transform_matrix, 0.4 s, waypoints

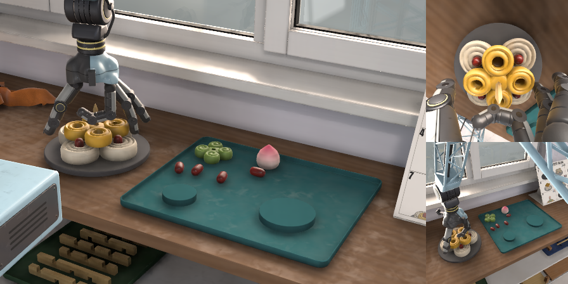R 722 142 73, 0 0 -100, 48 -88 0, 152, tips 0 -101 172, 30 114 165, 0 87 179, -30 -25 119. Camera -548 -598 716, 85 31 -42, 35 -94 2
matrix: 0.878 0.479 0.002 0.722 0.479 -0.878 0.002 0.142 0.003 -0.001 -1.000 0.073; gripper: 0.152; thumb: 0.000 -0.101 0.172; index: 0.030 0.114 0.165; middle: 0.000 0.087 0.179; ring: -0.030 -0.025 0.119

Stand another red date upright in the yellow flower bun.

matrix: 0.878 0.479 0.003 0.722 0.479 -0.878 0.001 0.142 0.003 0.001 -1.000 0.082; thumb: 0.000 -0.095 0.174; index: 0.030 0.121 0.160; middle: 0.000 0.088 0.178
